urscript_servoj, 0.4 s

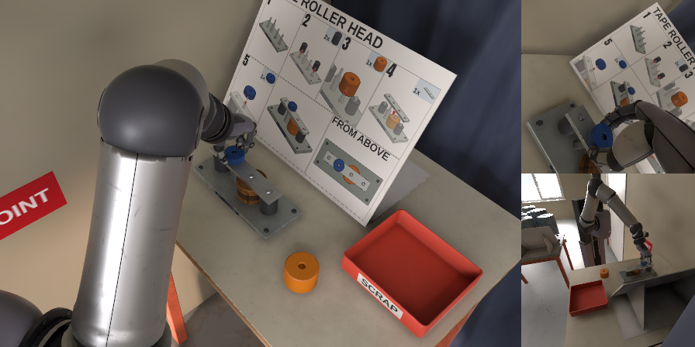R joints 151 4 13 108 -72 -29 91, 540 -128 85, 0 0 -100, 92 -39 0, 31, tips 14 17 104, 19 61 105, 5 61 105, -8 34 49. Torso joints 665. Base. Camera -60 -356 747, 64 19 -75, 28 -96 0
servoj([2.6324, 0.0686, 0.2335, 1.8846, -1.2574, -0.5076, 1.5888])
rq_move(156)
set_thumb([0.014, 0.017, 0.104])
set_index([0.019, 0.061, 0.105])
set_middle([0.005, 0.061, 0.105])
set_ring([-0.008, 0.034, 0.049])
set_torso([0.665])
set_base([0.000, 0.000, 0.0000])

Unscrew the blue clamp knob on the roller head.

servoj([2.4614, 0.6943, 0.5285, 1.8368, -1.1772, -0.4861, 0.2866])
rq_move(203)
set_thumb([0.013, 0.031, 0.101])
set_index([0.019, 0.054, 0.104])
set_middle([0.005, 0.054, 0.103])
set_ring([-0.008, 0.035, 0.047])
set_base([0.000, 0.000, 0.0002])
